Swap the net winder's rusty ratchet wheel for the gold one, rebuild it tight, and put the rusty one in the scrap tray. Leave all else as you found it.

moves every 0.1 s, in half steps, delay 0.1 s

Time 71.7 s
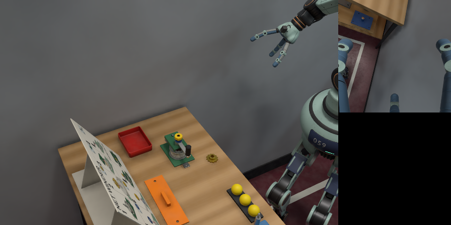C541 R603708595433574490476491597142t500418647i571541647m429541647e671619531

hold
B503498500
B510492500
B520484500
B530477500
B537472500
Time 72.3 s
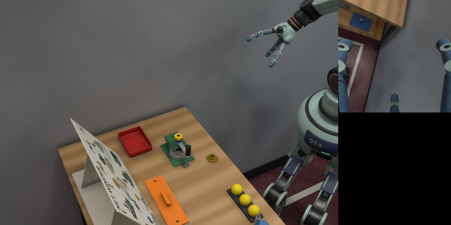C541 R594708594433574490476491597142t500418647i571541647m429541647e661619529

B541468500
B541468500
B538471500
B533475500
B525480500
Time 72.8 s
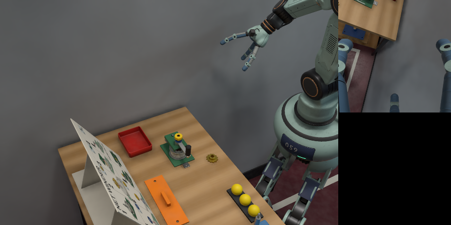C541 R567709588434574490476491597142t500418647i571541647m429541647e635619524

B517487500
hold
hold
hold
hold
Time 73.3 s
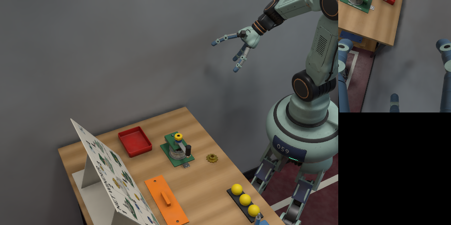C541 R563708587433574490476491597142t500418647i571541647m429541647e630619522

hold
hold
hold
R474504466501482490500
R448508433502462478500
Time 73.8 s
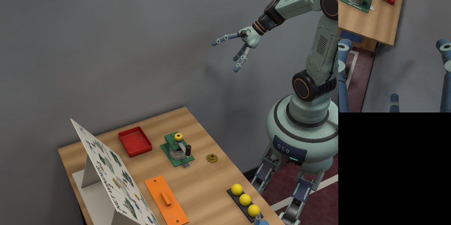C541 R560709584436576487471491595142t500418647i571541647m429541647e631619523

R439510420502456476500
R440510422505456476500
R440512419506458478500
R439514417509460479500
R438516415511460480500
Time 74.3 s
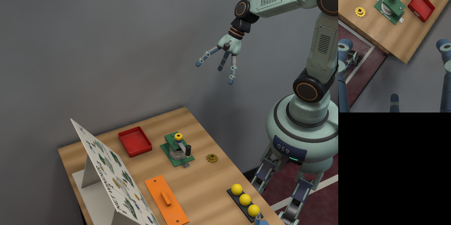C541 R544713562463589472436497576142t500418647i571541647m429541647e627618530

R438518415511460480500
R438520415513464483500
R437524414514466485500
R437528414516468488500
R438534415517472490500
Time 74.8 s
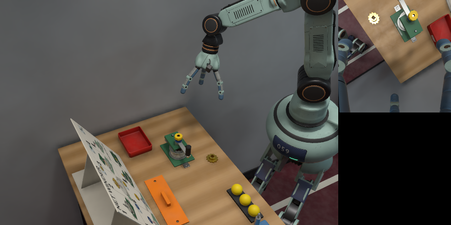C541 R528719540487597478414501551142t500418647i571541647m429541647e611620534

R442540418518476492500
R445546419519478494500
R450552427518482495500
R457558437518484495500
R467554454516488496500
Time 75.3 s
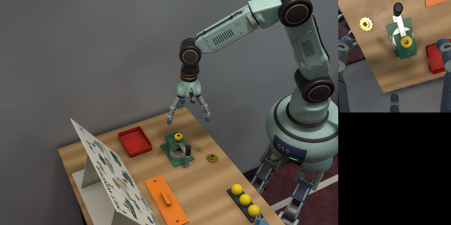C541 R514732520498600494406500534142t500418647i571541647m429541647e591629528

R481546470512494498500
R492526486506498499500
hold
hold
hold
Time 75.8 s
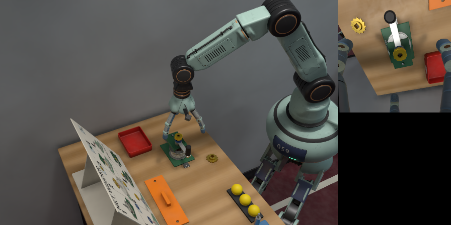C541 R511738516500600500405500531142t500418647i571541647m429541647e586633525

hold
R489500497t500512500i490494500m510494500
R480502493
R481514495t500510499i491495499m509495499
R486524496t500507499i491495499m509495499
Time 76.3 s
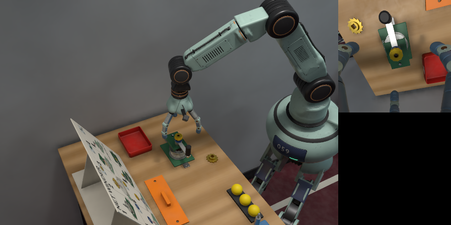C541 R508739515500600500405500531124t500430647i560535647m440535647e583635525

R495530498t500506500i490494500m510495500
R499530498t500505500i489494500m511494500
R500530500t500506500i489494500m511494500
R500528500t500507500i490494500m510494500
R500524500t500508500i490494500m510494500
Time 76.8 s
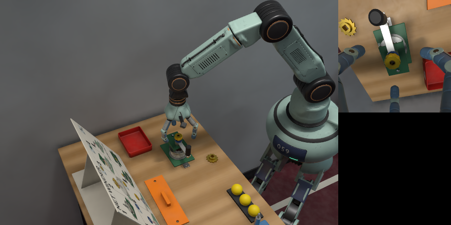C541 R507747515500600500405500531093t500440646i545526647m455526647e580638524

R500520500t500509500i490494500m510494500
R500516500t500509500i490494500m510494500
R502512499t500509500i490494500m510494500
Rt500511500i490494500m510494500
R500500500t500512500i495498500m504497500
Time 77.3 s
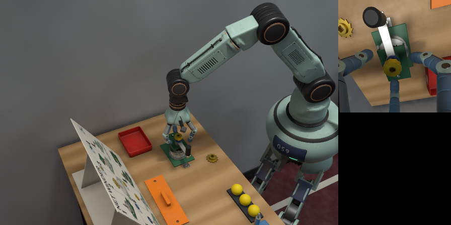C541 R507751515500600500405500531061t500455647i530517647m470517647e578639523

Rt500505500i495498500m504497500
Rt500505500i496497500m504497500
Rt500505500i496497500m505498500
Ri496497500m505498500
Rt500505500i495498500m505498500
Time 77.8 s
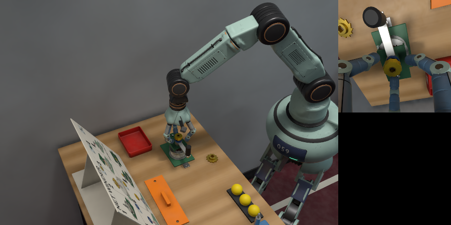C541 R507751515500600500405500531044t500465647i524513647m476514647e578639524

Rt500505500i495498500m504497500
Rt500505500i495497500m504497500
Rt500505500i496497500m504497500
Rt500505500i496497500m505498500
Rt500505500i495497500m505498500
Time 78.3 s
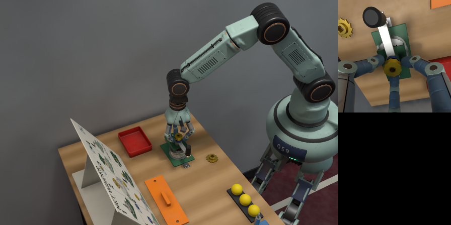C541 R507751515500600500405500531029t500473647i517510647m483510647e578639524

Rt500505500i495497500m505497500
Rt500503499i495497498m504497498
Rt500510495i487492492m513492492
Rt500517492i479488486m521488486
Rt500519491i477487484m522487485
Rt500518492i479487486m521487486
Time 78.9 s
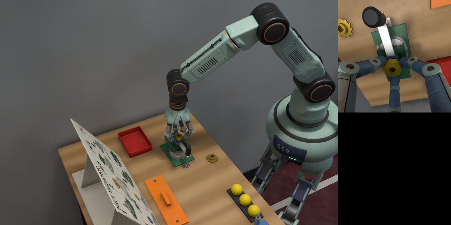C541 R507751515500600500405500531023t500476646i514509646m486509646e578639524

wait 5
R503498501
hold
hold
R500498500500490500500
R500498500500480500500
R500498500500478500500
R500498500500478500500t500515493i483486488m518489489
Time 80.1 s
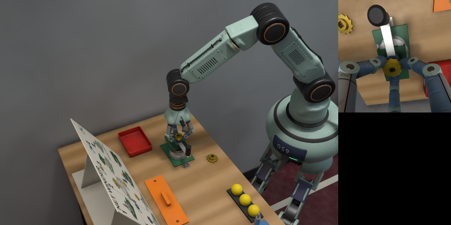C541 R507751515500600500402500520023t500476646i513510646m485507646e578639524

R500498500500480500500t500517492i482485487m520489487
R500498500500482500500t500518492i482483486m522490486
R502498499500484500500
R502496499500486500500m523491487
R502496499500486500500
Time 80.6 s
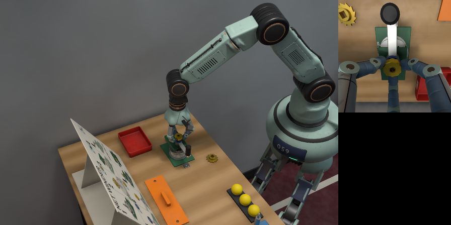C541 R507751515500600500400500505023t500476646i512511646m484506646e578639523

R502498499500484500500i484480486m523492486
R500498500500484500500
R500496500500480500500i485479486m524494486
R502496499500474500500
R502498499500466500500i486477486m525496487
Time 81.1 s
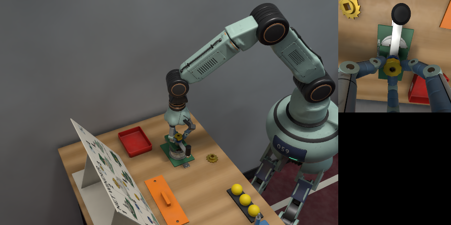C541 R507751515500600500401500488023t500476646i512512646m484505646e578639523

R501498497498456501500
R502496496498442501500
R502496496500424500500i486476486m525496487
R504498495500408500500
R507498496498404501500i482479485m520492488
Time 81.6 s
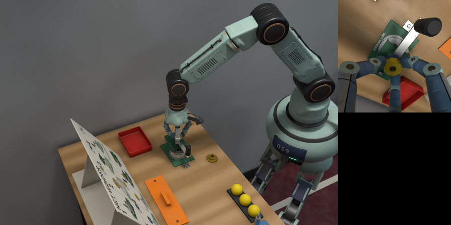C541 R507751514500600500426500433022t500476646i517508647m489509645e578639523

R509498495500404500500m517491489
R510498497500404500500
R509498500500402500500
R510498501500402500500
R511498503500402500500
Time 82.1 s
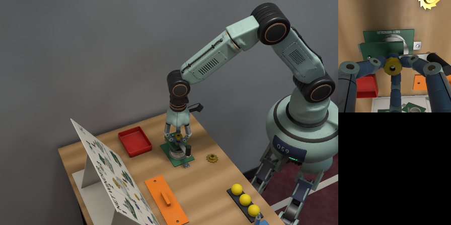C541 R508751513499600500508500400023t500476646i517508647m489509645e579639523

R509498504500404500500
R510498506500402500500i480481485m516490490
R508498507500402500500
R507498508499402498500
R505498509500402500500
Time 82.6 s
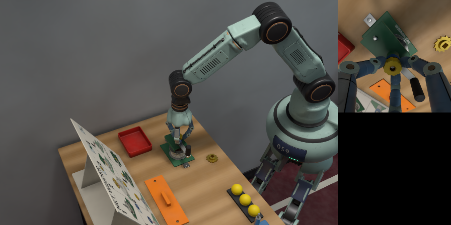C541 R509751513500600500584500446023t500476646i517508647m488509645e579638523

R503498510500410500500i479480484
R502498508500442500500
hold
hold
hold
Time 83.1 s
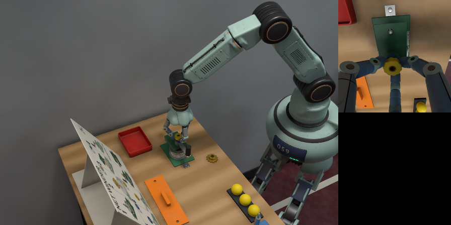C541 R509751514500600500599500486022t500475646i516508646m488509645e580638523

R495498507t500509496i489490493m508495495
R492498507500506500500t500501500i499500500m501500500
R491498505500510500500t500497500i502500500m499501500
R493500504500520500500t500498500i501499500m501499499
R497500502502558499500t500497500i503499499m499499499
R498500501502598499500t500496500i503500499m498498499
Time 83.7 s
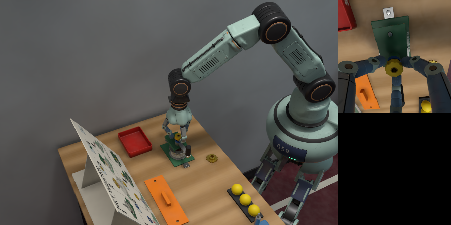C541 R508751515500600500594500466030t500473646i519510647m485514647e579639523

R498502501502618499500t500499500i503501499
R499502503500620500500t500502500m499497498
R500502500500616500500i501500500
R500500500502618499500
R500500500502616499500m501498499
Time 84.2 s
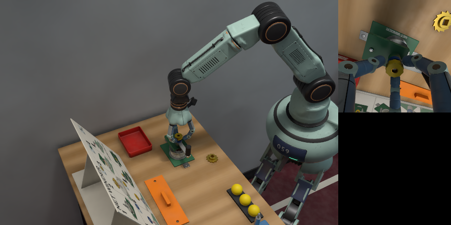C541 R508751514500600500513500401032t500474646i521511646m482512645e579639523

R501500502502618499500
R501500502500618500500m502499500
R500500500500618500500
R500500500500618500500
R500500500502616499500m502498499
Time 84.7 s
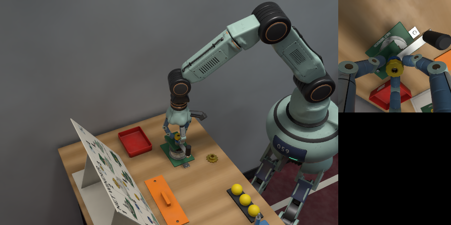C541 R508751515499600500417500444032t500474646i521511646m482512646e579639523

R500500500502618499500
R502500499500616500500m502498499
R503500501500616500500
R501500502500616500500
R500500500500618500500
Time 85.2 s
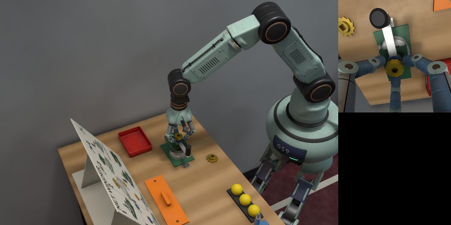C541 R508751515500600500413500549031t500474646i521511646m483512645e579639523

R499500498500616500500m502498500
R501500497500616500500
R502500499500616500500
R500500500500616500500
R499500498502616499500m502497499
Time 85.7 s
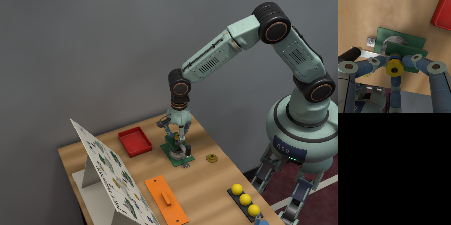C541 R508751515500600500504500600031t500474646i521511646m483512646e579638524

R499500498502616499500
R499500498500616500500t500503500i496499500m499497500
R500500500500616500500m498498500
R500500500502604499500t500504500i496499500m499499500
R500500500502568499500t500503501i500501500
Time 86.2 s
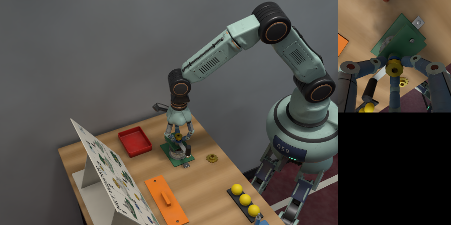C541 R508751515500600500589500545028t500477646i519510647m481511646e579639523

R500500500500520500500t500504501
R500500500500460500500t500501500i496499499m503498499
R500500500500414500500t500504497i491495496m508495496
R500500500498394501500t500507496i489493495m511493495
R500500500498392501500t500508496i489492495m511494495
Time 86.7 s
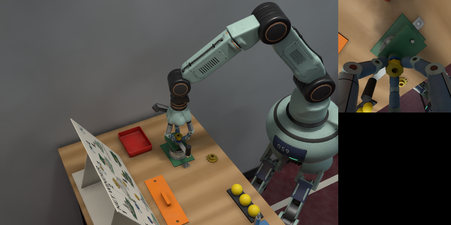C541 R508751515500600500563500577025t500479646i517511646m483509646e579639523

R500500500498390501500t500509496i488492494m512494494
R500500500500388500500i488492494m513494494
R500498500500388500500
R500498500498388501500
R500498500498388501500i488491494
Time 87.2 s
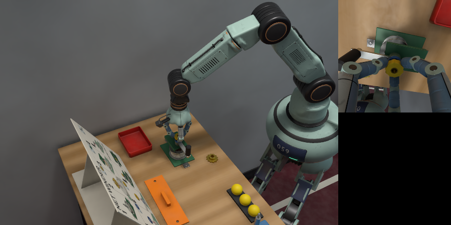C541 R508751515500600500466500594024t500479646i517510646m483509646e579639523

R500498500500388500500
R501500497500392500500
R502500499498392501500
R502498499497388499500
R502498499500390500500
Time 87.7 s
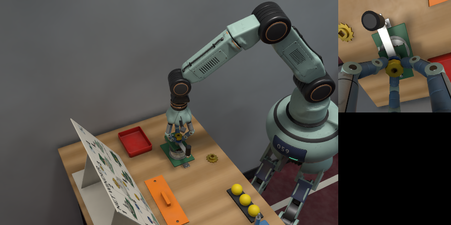C541 R508751515500600500402500518024t500479646i517510646m483509646e579639524

R502500499500390500500
R502498499500390500500
R500498500500390500500
R503500501500390500500
R503500501500390500500
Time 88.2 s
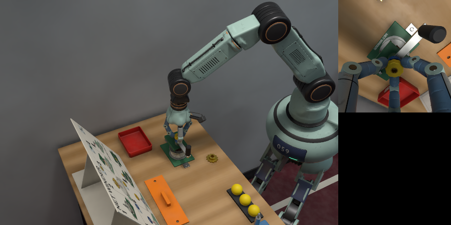C541 R508751514499600500434500425024t500479646i517510646m483509646e579638523

R501498502500390500500
R501498502500390500500
R501500502500390500500
R501500502500390500500i489490493m513495494
R501498502500390500500
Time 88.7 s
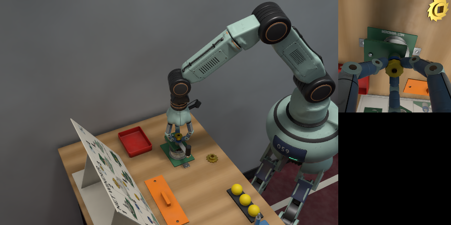C541 R508751514500600500531500405024t500479646i517510646m483509646e579639523

R501498502500390500500
R501500502500390500500
R501500502498390501500
R498498501498396501500
R498498501500434500500
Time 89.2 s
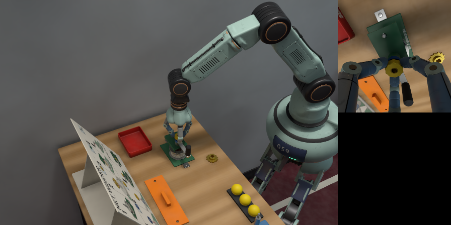C541 R508751514500600500597500476024t500479646i517510646m483510646e579639524

hold
hold
hold
Rt500505498i494496497m506497497
R498500501500504500500t500499500i499500500m500499500
R498500501500510500500t500498500i502501500m498501500
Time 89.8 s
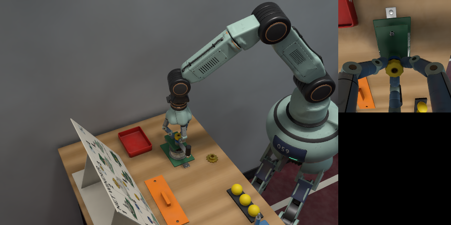C541 R508750514500600500599500485026t500479646i518510646m483510646e579639523

R501500502500520500500t500499500i501500500m499500500
R500500500500556500500t500498500i502501500m498501500
R500500500500596500500t500496500i503501500m498501500
R500500500502612499500m497501500
R500500500502616499500t500498500i503502500m497501500
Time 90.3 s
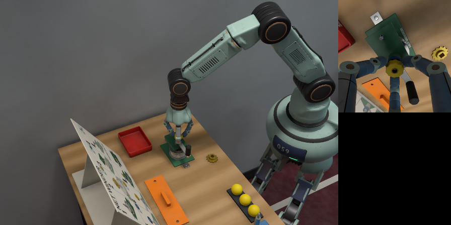C541 R508750515500600500571500430033t500474646i521512646m479512646e579639524

R500500500502618499500m498501500
R500500500500616500500t500499500m498501500
R500500500500616500500t500499501i501501500
R500500500502618499500
R500500500502618499500
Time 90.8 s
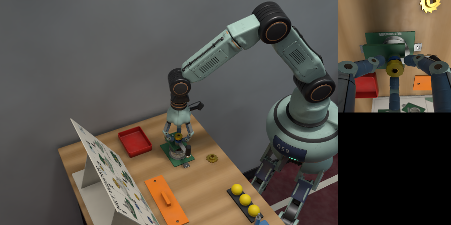C541 R508750515500600500469500405038t500473647i523514646m477513646e579639523

R500500500500616500500
R500500500500618500500
R500500500500618500500
R500500500502616499500
R500500500502616499500
